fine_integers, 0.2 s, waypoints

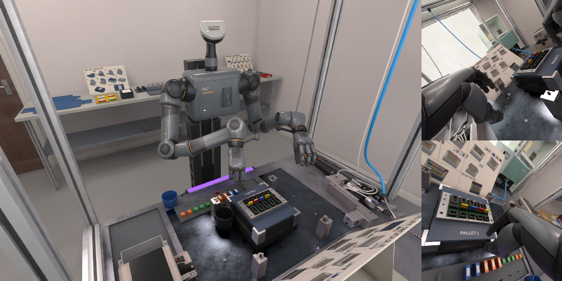R 526 -86 136, 4 -1 -100, 87 -49 4, 5, tips 17 31 124, 25 62 125, 6 44 74, -13 40 66. L 549 205 163, 42 -20 -88, -81 35 -47, 55, tips 17 -11 124, 27 -82 125, 6 -83 125, -16 -84 121. Base. Camera 1126 -445 692, -82 33 -47, 38 92 -3
52575,-8583,13556,26833,15711,510,513,1674,3129,12363,2482,6181,12542,560,4402,7443,-1310,4013,6629,54922,20466,16319,-15515,23653,-6040,5512,1692,-1111,12393,2679,-8244,12484,560,-8303,12462,-1587,-8354,12108,0,0,0

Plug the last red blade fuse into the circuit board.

48398,-11245,12142,26892,15905,199,510,1614,3059,12365,2427,6192,12540,560,4405,7473,-1329,3994,6614,54906,20472,16307,-15518,23645,-6029,5524,1698,-1085,12394,2659,-8329,12485,560,-8272,12466,-1635,-8390,12108,-5,-3,-2
